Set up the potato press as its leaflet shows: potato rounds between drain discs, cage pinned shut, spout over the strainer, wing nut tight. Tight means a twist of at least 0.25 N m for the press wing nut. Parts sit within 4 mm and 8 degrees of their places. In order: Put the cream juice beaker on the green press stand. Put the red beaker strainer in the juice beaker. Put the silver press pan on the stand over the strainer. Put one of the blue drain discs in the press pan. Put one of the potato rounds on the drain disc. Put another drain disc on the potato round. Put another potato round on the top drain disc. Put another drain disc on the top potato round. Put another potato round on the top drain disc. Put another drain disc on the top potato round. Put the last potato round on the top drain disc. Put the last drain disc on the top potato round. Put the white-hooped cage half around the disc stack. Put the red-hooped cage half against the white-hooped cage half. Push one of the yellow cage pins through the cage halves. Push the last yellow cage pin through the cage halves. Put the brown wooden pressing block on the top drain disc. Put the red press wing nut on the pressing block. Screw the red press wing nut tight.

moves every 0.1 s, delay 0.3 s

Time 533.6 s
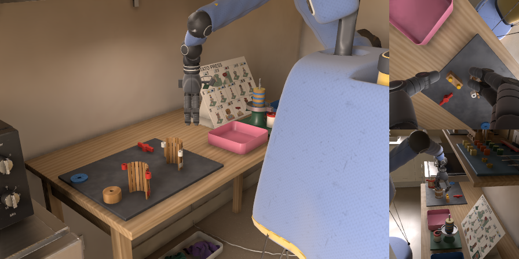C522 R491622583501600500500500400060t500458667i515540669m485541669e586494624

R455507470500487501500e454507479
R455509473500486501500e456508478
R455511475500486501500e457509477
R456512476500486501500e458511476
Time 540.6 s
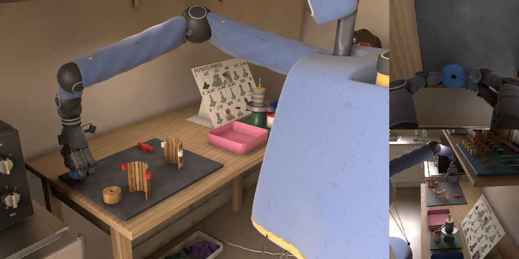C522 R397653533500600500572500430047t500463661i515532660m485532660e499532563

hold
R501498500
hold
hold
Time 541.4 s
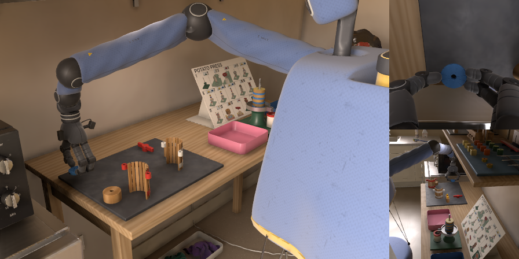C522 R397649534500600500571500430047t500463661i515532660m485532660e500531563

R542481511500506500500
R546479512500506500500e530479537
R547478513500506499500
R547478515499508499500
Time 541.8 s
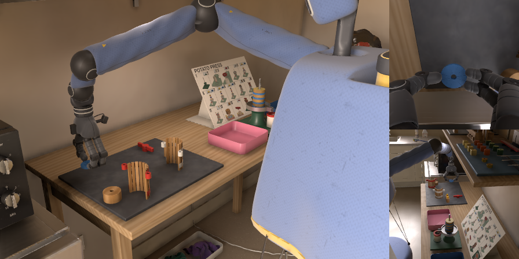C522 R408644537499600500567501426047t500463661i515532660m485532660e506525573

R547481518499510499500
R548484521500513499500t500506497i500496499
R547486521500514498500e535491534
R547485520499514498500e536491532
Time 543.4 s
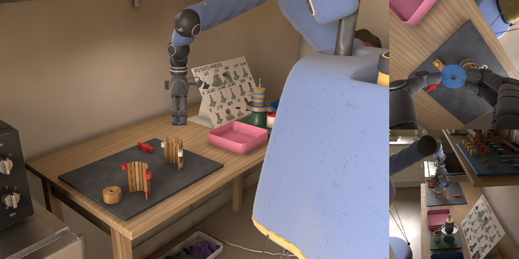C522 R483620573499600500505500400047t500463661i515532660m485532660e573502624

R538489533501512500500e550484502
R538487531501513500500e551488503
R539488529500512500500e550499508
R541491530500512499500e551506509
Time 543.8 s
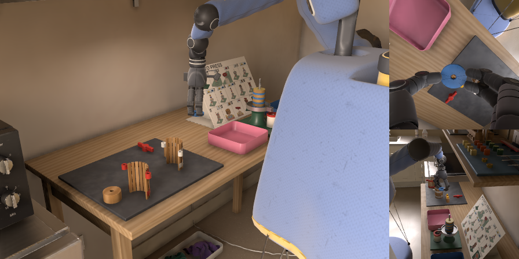C522 R499616588499600500487500401047t500463661i515532660m485532660e594501631

R542491531501512499500i500497500e552507507
R542491530501512499500e552505504
R541489530501512500500e551493495
R539489530500512500500e548493492
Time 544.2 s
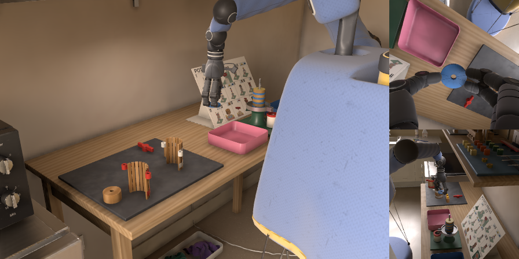C522 R516612601498600500470500405047t500463661i515532660m485532660e616498634

R538488530500512499500e547502495
R539489532501512499500e546511498
R539489534501513500500e545513498
R539490534501512500500e543513498
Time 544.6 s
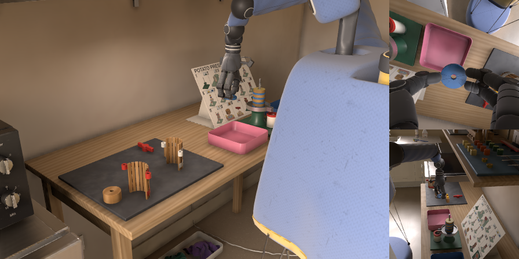C522 R533608614497600501454499411047t500463661i515532661m485532660e638497633

R538491534501511499500e540515498
R535492535501510499500e536513496
R532492538502507500500e532503490
R529491541503505501500e529500489
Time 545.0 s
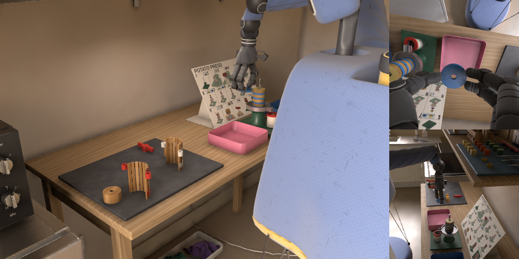C522 R549604629497600501439499421047t500463661i515532661m485532660e658502632

R526491543503503501500e524506494
R523493545503503501500e518511498
R518495545e511510500
R513496541e504507502
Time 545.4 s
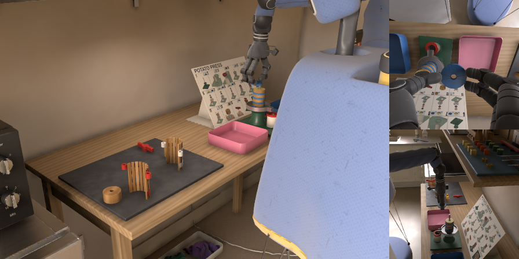C522 R562602646495600503432499427047t500463661i515532661m485532660e672505629

R508499532e500505503
R504502521
R502501510
hold
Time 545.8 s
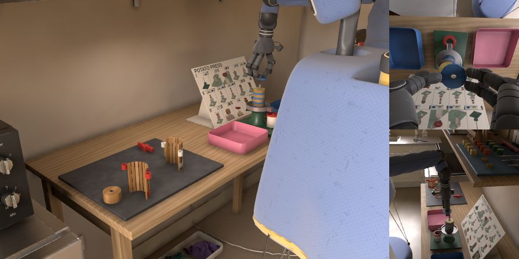C522 R569600664494600504430499428047t500463661i515532661m485532660e678509628

hold
hold
hold
hold
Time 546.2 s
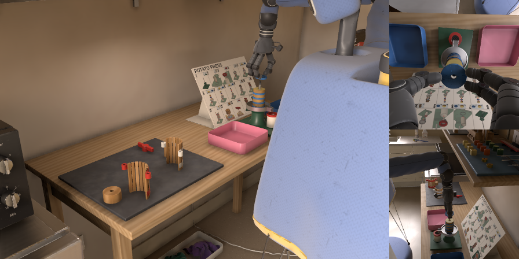C522 R570601668495600504430500428047t500463661i515532661m485532660e677509629

hold
R500498499
hold
R499498498
R498498497
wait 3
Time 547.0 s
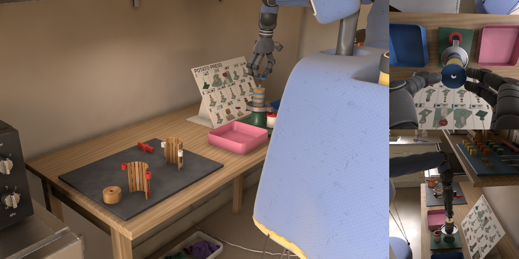C522 R570601668495600505430500428047t500463661i515532661m485532660e677509629

R500500499
R499501499
R499503498
R500505498
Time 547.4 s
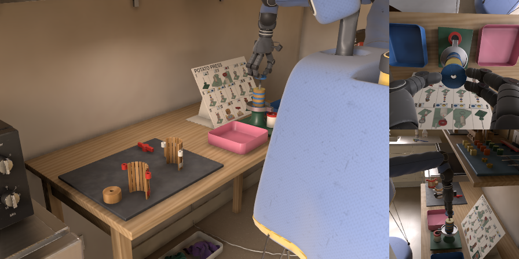C522 R570601668495600505430500428047t500463661i515532661m485532660e677509629

R500506498
R500506498
R500505498
R501505499
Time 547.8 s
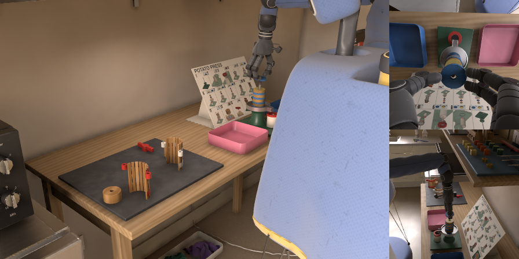C522 R570603668495600505430500428047t500463661i515532661m485532660e677510629

R500504499
R500505498
R499507498499500499500
R500510498
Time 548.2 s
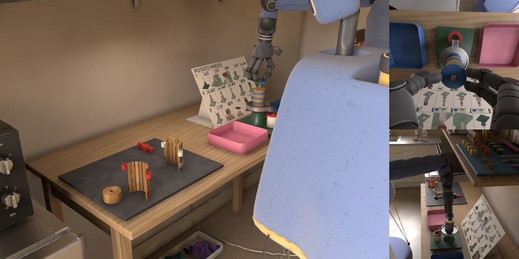C522 R570606668495600505430500428047t500463661i515532661m485532660e677512630

R499511499499500498500e493502504
R499511500499500498500e493501504
R498508500499500499500e494502504
R500506499
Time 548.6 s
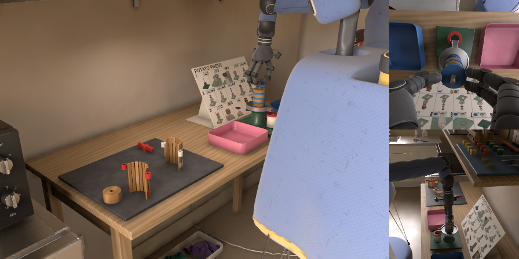C522 R570610668496600504430500428047t500463661i515532661m485532660e676513631

R500503499
hold
hold
hold
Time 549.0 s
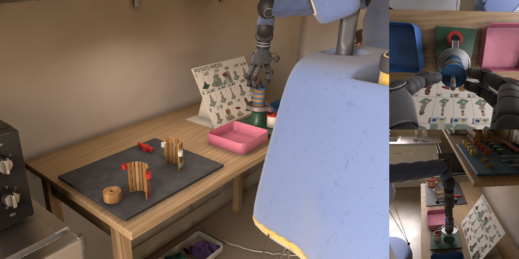C522 R570614668498600502430500428047t500463661i515532661m485532660e674513632

hold
Rt500503499i500498499m500497499
Rt500499500i500499500m500499500
Rt500498502i500502500m500502500
Rt500497504i500503500m500503501
Rt500495507i500505501m500505503
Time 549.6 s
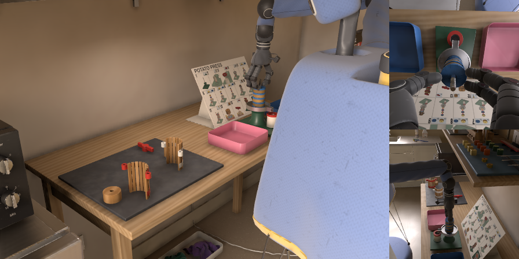C522 R569614668498600502430500428047t500463660i515532661m485532660e674513632

Rt500491510i500508508m500506508
Rt500495507m500506508
Rt500501500
Rt500503497
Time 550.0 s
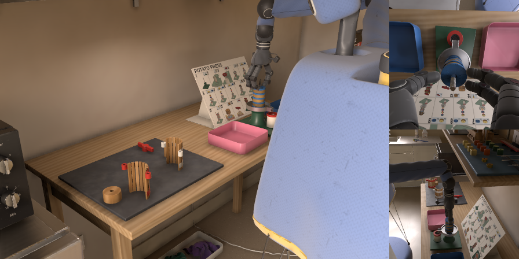C522 R569614669498600502430500428054t500459666i515535662m485536662e674513632

hold
Rt500502498
Rt500501499
hold
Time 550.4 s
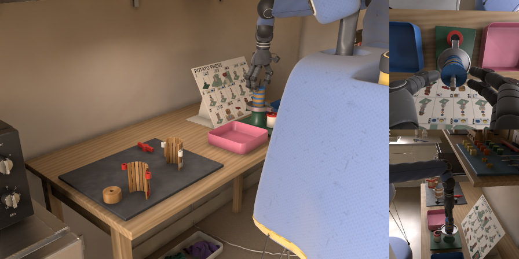C522 R569614668498600502430500428061t500457669i515541669m485541669e674513632

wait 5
Rt500497502i500502502m500502502
Rt500485508i500513507m500513507
Rt500467511i500525510m500525510
Rt500460508i500537508m500537508
Rt500467502i500533503m500533503
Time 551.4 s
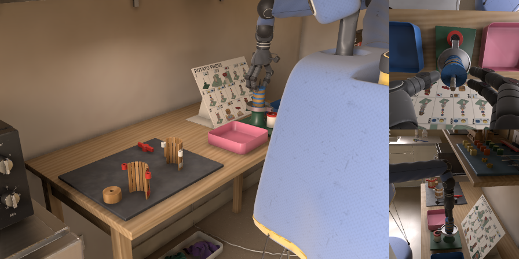C522 R569614668498600502430500428061t500458668i515541669m485541670e674513632

hold
Ri500512498m500513498
Rt500495499i500506499
Rt500497499
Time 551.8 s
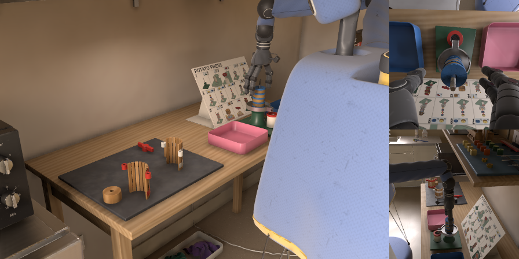C522 R569614668498600502430500428139t500417678i515578680m485578680e674513632

hold
R501498498t500504500i500496500m500496500
R505497493499500499500t500505500i500495500m500495500
R511495487499499499500t500505500i500495500m500495500
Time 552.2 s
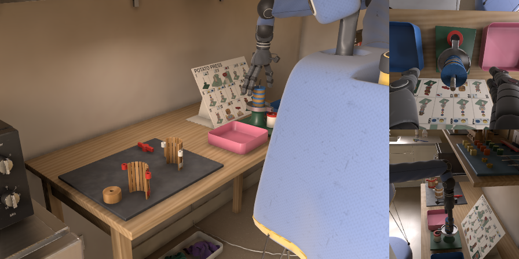C522 R569614668498600502430500428153t500408677i515590678m485591678e674513632

R517492479499498499500t500504500i500496500m500495500
R520490472499498498500t500504500i500495500m500495500e519503492
R507491463498496498500e509497494
R490493457499494499500t500501500i500499500m500499500e495492498
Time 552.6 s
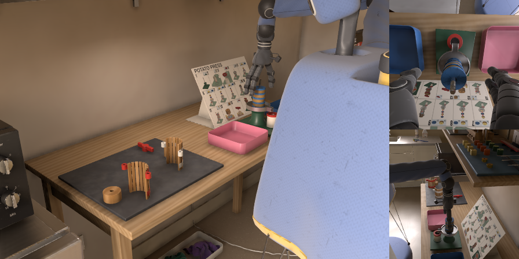C522 R572614666498600501431500428150t500413677i515585678m485586678e676514632

R477496455499492499500t500507502i500495501m500494501e484488501
R471497457499492499500t500500501i500499500m500499500e479487503
R470499458499492500500t500506502i500494501m500494501e475488504
R469500459499492500500t500498498i500502499m500503499e475488504
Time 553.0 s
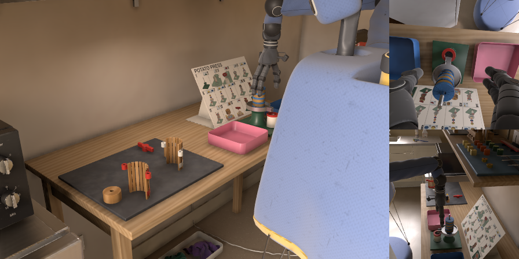C522 R575611653500600500435500424141t500417677i515580678m485581678e680512629

R468501459499490500500e472488504
R466502459499487501500t500497498e468488504
R463503461499485501500e465487504
R461503462499484501500e460488504
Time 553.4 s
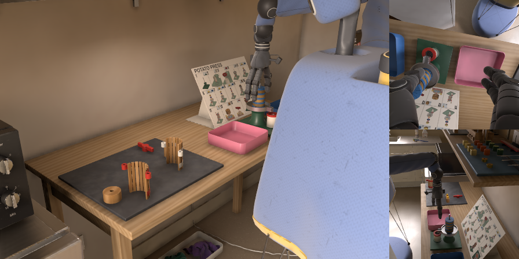C522 R563611636501600501444501417134t500421678i515577679m485577679e669506630

R461504464499483501500e459490503
R462504466499483501500e459491502
R462504466499483501500e457492501
R461503465499483501500e456492500
